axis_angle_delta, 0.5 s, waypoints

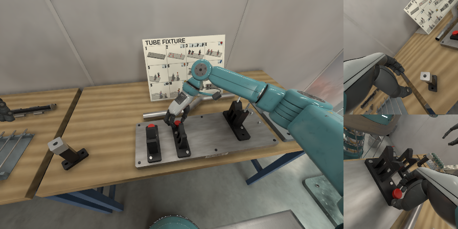R 484 -96 912, 1 -1 -100, -37 93 -1, 32, tips 14 23 124, 22 70 125, 4 70 125. L 396 360 1098, 0 0 -100, -98 17 0, 47, tips 15 -16 125, 24 -77 126, 6 -78 125. Base. Camera 154 -14 1338, 66 -11 -75, -17 -99 0

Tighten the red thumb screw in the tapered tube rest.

right position: 0.0 0.1 0.0; rotation: -0.01 0.01 1.00 55.8; gripper: 0.7; thumb: 0.2 2.0 -0.4; index: -0.1 -1.4 -0.3; middle: 0.1 -0.8 -0.1
left position: 0.0 0.0 0.0; rotation: -0.99 0.01 -0.16 0.1; gripper: 4.7; thumb: 0.0 0.1 0.0; index: 0.0 0.0 0.0; middle: 0.0 0.0 0.0
base: 0.0 0.0 0.0
